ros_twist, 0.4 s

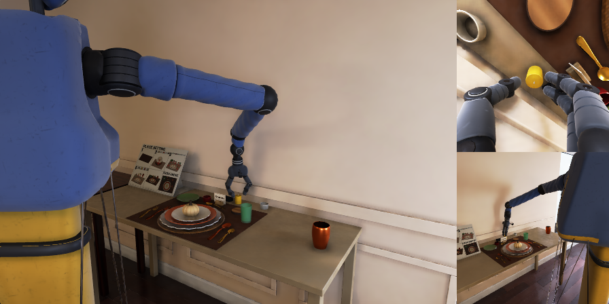R 763 -656 68, 14 -4 -99, -7 100 -5, 44, tips 0 -34 176, 15 32 178, -15 32 178. Base. Camera -981 -546 676, 98 -3 -21, -3 -100 0

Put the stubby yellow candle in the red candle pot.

twist: {linear: {x: 0.005, y: -0.001, z: -0.036}, angular: {x: 0.00, y: 0.00, z: 0.00}}
gripper: {position: 0.044}
thumb: {thumb_x: 0.000, thumb_y: 0.000, thumb_z: 0.000}
index: {index_x: 0.000, index_y: 0.000, index_z: 0.000}
middle: {middle_x: 0.000, middle_y: 0.000, middle_z: 0.000}
cmd_vel: {linear: {x: 0.000, y: 0.000}, angular: {z: 0.000}}
